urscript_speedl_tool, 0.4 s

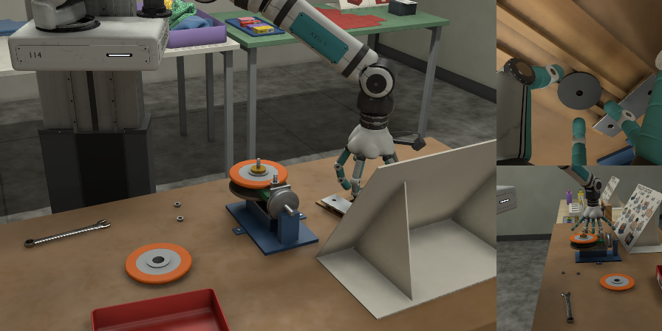R 267 625 1150, 0 100 0, -94 0 -33, 67, tips 0 -42 147, 113 -36 129, 24 33 147, -25 33 146, -113 -37 129. Camera 664, 0 45 89, 100 -1 0

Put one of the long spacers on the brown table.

speedl(in_tool([0.001, 0.007, -0.143, 0.00, 0.00, 0.09]), a=5)
rq_move(157)
set_thumb([0.000, 0.008, -0.002])
set_index([0.000, 0.000, 0.000])
set_middle([-0.003, -0.004, -0.001])
set_ring([0.003, -0.002, -0.003])
set_little([0.002, 0.000, 0.001])
